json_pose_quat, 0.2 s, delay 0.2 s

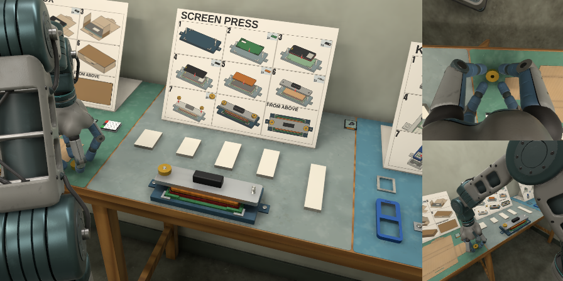R 473 391 27, 0 0 -100, 44 90 0, 40, tips 0 -30 157, 30 0 157, 0 30 157, -29 0 157. Camera 21 -275 647, 67 43 -60, 55 -83 2
{"arm": {"position": [0.473, 0.391, 0.027], "rotation": [0.000, 0.227, 0.974, 0.000], "gripper": 0.040, "thumb": [0.000, -0.030, 0.157], "index": [0.030, 0.000, 0.157], "middle": [0.000, 0.030, 0.157], "ring": [-0.029, 0.000, 0.157]}}

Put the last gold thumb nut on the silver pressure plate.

{"arm": {"position": [0.472, 0.392, 0.018], "rotation": [0.000, 0.229, 0.974, 0.000], "gripper": 0.043, "thumb": [0.000, -0.031, 0.158], "index": [0.030, 0.000, 0.158], "middle": [0.000, 0.031, 0.158], "ring": [-0.030, 0.000, 0.158]}}
